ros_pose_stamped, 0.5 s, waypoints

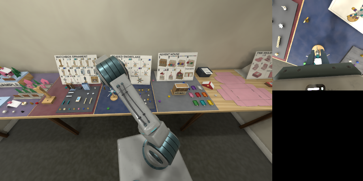R 608 247 112, 0 0 -100, 34 -94 0, 20. Base. Camera 1 134 713, 65 -14 -75, -21 -98 0
pose: {position: {x: 0.6078, y: 0.2466, z: 0.1117}, orientation: {x: 0.985, y: 0.174, z: 0.000, w: 0.000}}
gripper: {position: 0.0203}
base: {forward: 0.0000, left: 0.0000, turn_left: 0.000}

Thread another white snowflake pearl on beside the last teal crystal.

pose: {position: {x: 0.5599, y: 0.1599, z: 0.1285}, orientation: {x: 0.987, y: 0.158, z: 0.001, w: 0.001}}
base: {forward: 0.0002, left: 0.0000, turn_left: 0.000}
